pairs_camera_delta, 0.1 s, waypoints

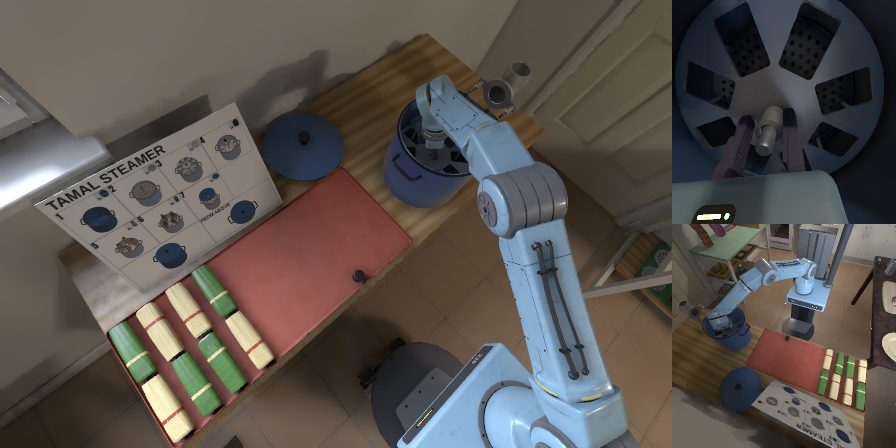R 269 -192 868, 24 42 88, -22 90 -37, 36. Base. Camera 1655, 8 -37 -93

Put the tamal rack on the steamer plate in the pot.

position x=+0 y=+0 z=-7 rotation rx=+0.1 ry=+0.0 rz=+0.0 grip=+5 | base forward=-1 left=+0 turn_left=+0.0
